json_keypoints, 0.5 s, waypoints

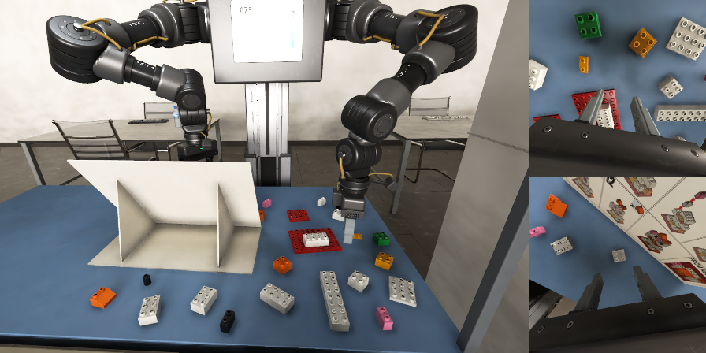R 276 -218 132, 0 0 -100, 70 -71 -1, 52. L 479 183 64, 0 0 -100, 96 -29 0, 46. Base. Camera 996 -26 436, -92 1 -38, 2 100 -2
{"right": {"points": [276.7, -218.5, 252.2, 250.9, -192.5, 132.4, 301.6, -243.6, 132.0]}, "left": {"points": [479.6, 183.6, 184.4, 510.8, 173.8, 64.3, 447.4, 193.2, 64.6]}, "base": [0.0, 0.0, 0.000]}

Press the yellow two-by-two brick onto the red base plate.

{"right": {"points": [276.6, -218.7, 252.0, 250.9, -192.6, 132.2, 301.6, -243.7, 131.8]}, "left": {"points": [524.0, 257.5, 189.1, 548.7, 235.4, 69.1, 498.7, 279.0, 69.2]}, "base": [-0.1, 0.0, 0.001]}
